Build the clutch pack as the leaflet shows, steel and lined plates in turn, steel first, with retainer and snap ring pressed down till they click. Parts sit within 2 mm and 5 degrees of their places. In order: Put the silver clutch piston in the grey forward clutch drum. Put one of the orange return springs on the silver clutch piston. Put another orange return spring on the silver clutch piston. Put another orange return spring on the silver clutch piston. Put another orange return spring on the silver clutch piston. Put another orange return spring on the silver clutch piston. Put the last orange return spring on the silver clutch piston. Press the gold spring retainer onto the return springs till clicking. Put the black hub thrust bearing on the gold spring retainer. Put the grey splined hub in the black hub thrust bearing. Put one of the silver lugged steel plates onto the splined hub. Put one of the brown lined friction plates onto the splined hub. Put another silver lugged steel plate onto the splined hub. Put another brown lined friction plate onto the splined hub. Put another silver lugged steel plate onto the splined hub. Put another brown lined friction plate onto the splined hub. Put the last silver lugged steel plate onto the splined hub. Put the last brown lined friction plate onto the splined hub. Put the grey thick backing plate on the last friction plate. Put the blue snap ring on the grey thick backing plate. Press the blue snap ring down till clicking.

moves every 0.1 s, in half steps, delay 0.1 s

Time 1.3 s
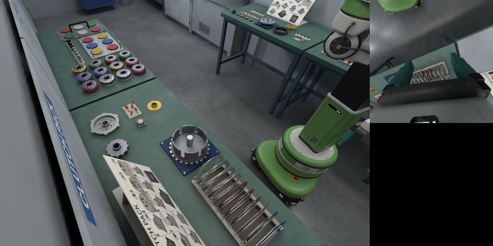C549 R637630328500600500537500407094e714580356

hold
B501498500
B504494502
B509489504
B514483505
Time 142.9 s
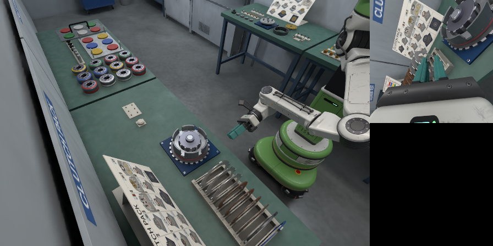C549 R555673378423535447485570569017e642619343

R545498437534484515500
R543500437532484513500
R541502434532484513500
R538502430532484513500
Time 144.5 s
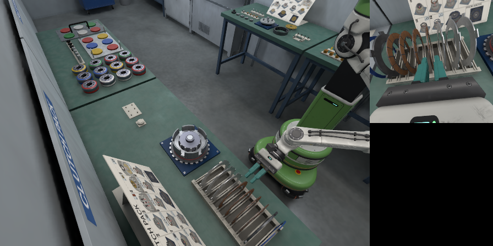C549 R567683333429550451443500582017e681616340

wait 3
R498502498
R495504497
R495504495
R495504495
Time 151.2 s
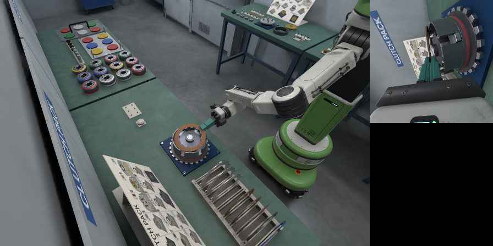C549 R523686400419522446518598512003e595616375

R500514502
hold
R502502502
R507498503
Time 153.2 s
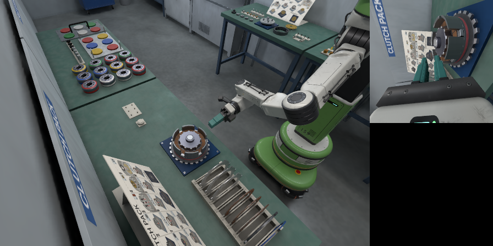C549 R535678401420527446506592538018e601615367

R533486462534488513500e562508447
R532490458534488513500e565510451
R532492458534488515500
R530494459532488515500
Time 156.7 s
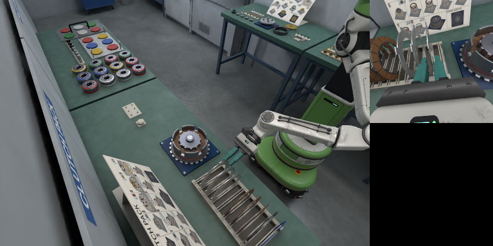C549 R549684353429550451443500582018e658624342

hold
hold
hold
hold
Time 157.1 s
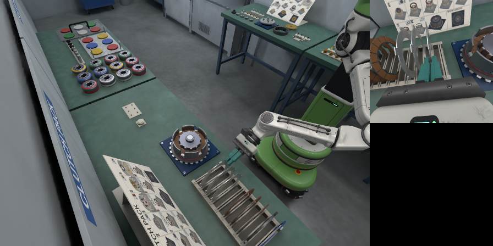C549 R548685352429550451443500582002e658624342

hold
hold
R500484502
R500468502
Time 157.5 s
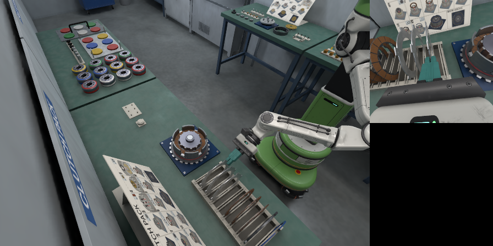C549 R548685352429550451443500582002e658624342

R498446500
R498436502496502501500
R495434507487508497500
R493442514476514493500
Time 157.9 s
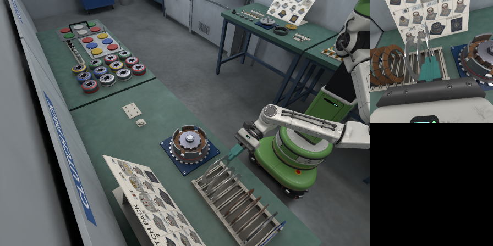C549 R548674353429550451444502583002e657618340

R487452523469516490500
R481462535467518489500
R475476544466518487500
R474484549466518487500
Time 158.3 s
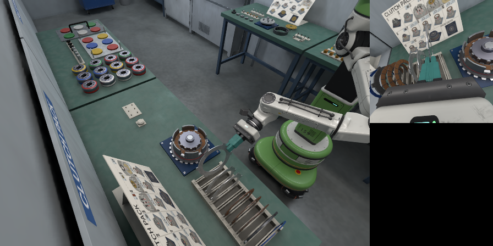C549 R545665358427545449455524586002e650609338

R474492551466518487500
R474496551464516487500e431490520
R474500551464516487500e430496526
R474502551464516487500
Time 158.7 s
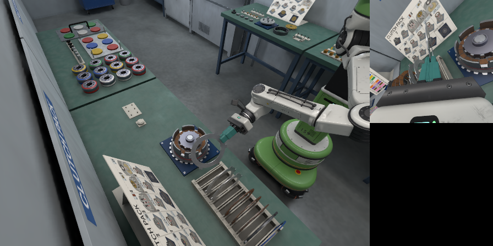C549 R540664369425540448469549582002e635605341

R476502548464516487500
R476506548466514487500
R474508549466514485500
R474510551464512485500
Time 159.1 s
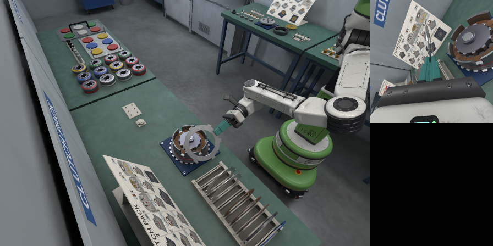C549 R534665379423535447484570569002e621603347

R476510550464512487500
R476512548464512487500
R475516546464512485500
R477520546464512485500
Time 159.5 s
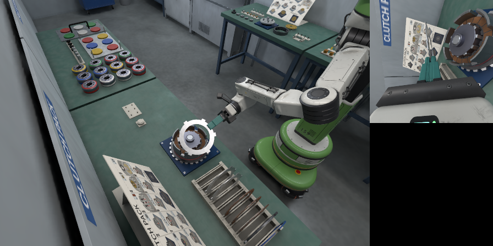C549 R529668389421529445497587550002e607603357

R479524544464512485500
R480528539464510485500
R485536534464510485500
R488542527466508487500
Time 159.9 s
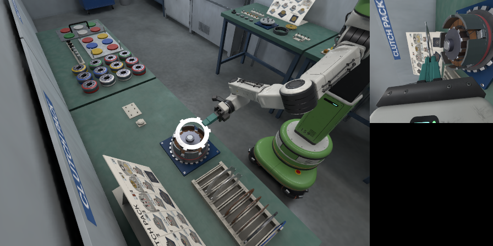C549 R524673397420524445511596525002e596604369

R493542516477506491500
R497534507489502496500
R500518502
hold
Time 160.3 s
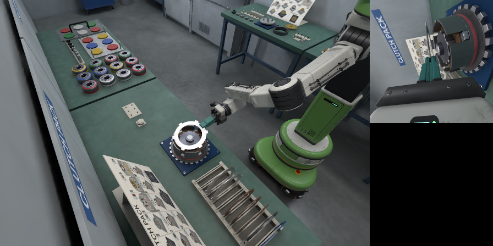C549 R523681400420521444517598511002e591608377

hold
hold
R500504498
R500510498500502502500
R500516500
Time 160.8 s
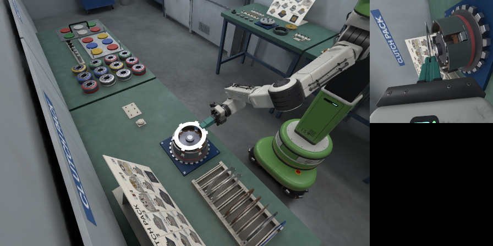C549 R523683400419521444517598512002e591609378

R500516500
R500516502
R502518502500500500510
R502516502500500498507
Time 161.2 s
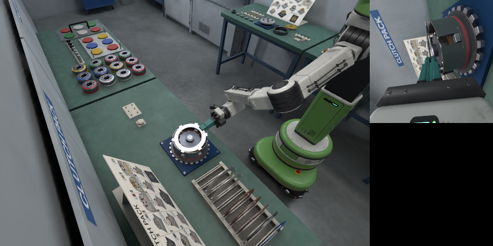C549 R523686400419520445517598512002e591612379

R500512500
R500506500
hold
R507498503
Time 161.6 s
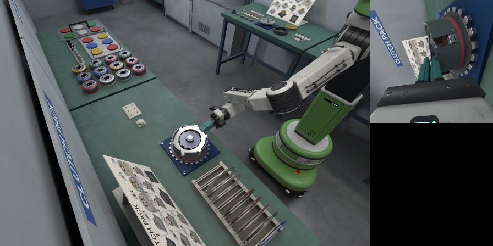C549 R523689400419521445518598512009e591614380

R512496508
R517494511
R517494513
R517490511
